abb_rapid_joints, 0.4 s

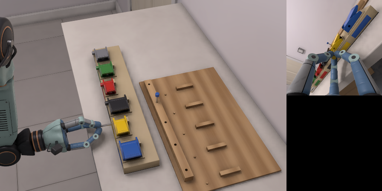R joints -75 64 126 -107 101 9, 282 333 43, 100 6 1, 1 -1 -100, 2, tips 0 -9 145, 7 3 145, -8 5 145. Torso joints 280. Base. Camera 280 -265 794, 16 67 -73, 97 -23 0
MoveAbsJ [-75.1,63.8,126.3,-106.7,101.2,9.0], vmax, fine, tool0;
g_MoveTo 2.0;
Set_thumb [0.0,-9.2,145.3];
Set_index [7.3,3.5,144.8];
Set_middle [-8.5,4.6,144.7];
Set_torso [280.0];
Set_base [0.0,0.0,0.0];

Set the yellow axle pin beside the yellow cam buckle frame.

MoveAbsJ [-74.2,63.8,126.5,-108.0,101.5,9.0], vmax, fine, tool0;
g_MoveTo 0.0;
Set_thumb [-1.0,-3.1,141.2];
Set_index [0.3,-0.5,140.8];
Set_middle [0.5,-0.3,139.7];
Set_base [0.0,0.1,0.0];
